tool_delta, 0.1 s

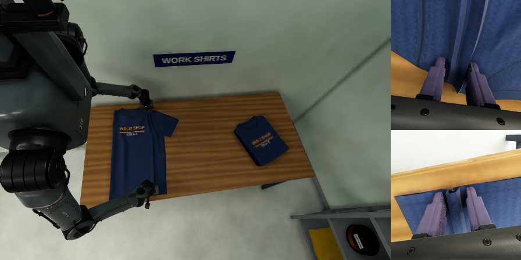R -175 1257 160, 1 100 0, -99 1 -14, 32. L -268 1257 769, 1 100 0, -99 1 -15, 33. Base. Camera 1271, 7 89 44, 100 -8 0

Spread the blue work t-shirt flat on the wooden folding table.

R501504502500500500497 L501505503500500500496 B500500500
